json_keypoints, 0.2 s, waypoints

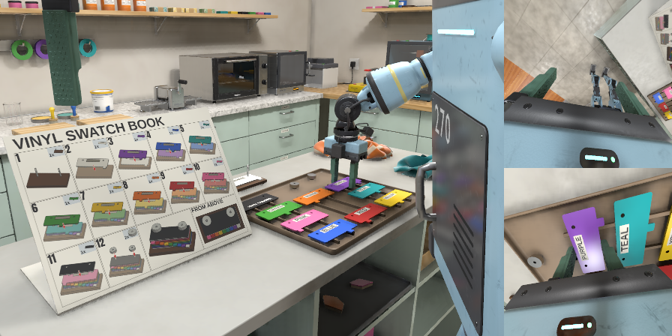R 198 -618 24, 0 0 -100, -84 55 0, 47. L 451 301 385, 0 0 -100, 0 -100 0, 110. Base. Camera 230 571 434, 18 -94 -30, -98 -19 0
{"right": {"points": [198.1, -618.5, 143.9, 226.0, -636.6, 23.8, 170.0, -600.0, 24.0]}, "left": {"points": [450.5, 300.7, 505.1, 450.9, 235.6, 385.1, 451.0, 365.6, 385.0]}, "base": [0.0, 0.0, 0.000]}

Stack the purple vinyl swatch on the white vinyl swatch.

{"right": {"points": [202.4, -618.7, 158.9, 226.1, -633.8, 38.8, 178.0, -603.2, 39.0]}, "left": {"points": [450.2, 300.7, 505.2, 450.6, 235.6, 385.3, 450.7, 365.6, 385.2]}, "base": [0.0, 0.1, 0.000]}
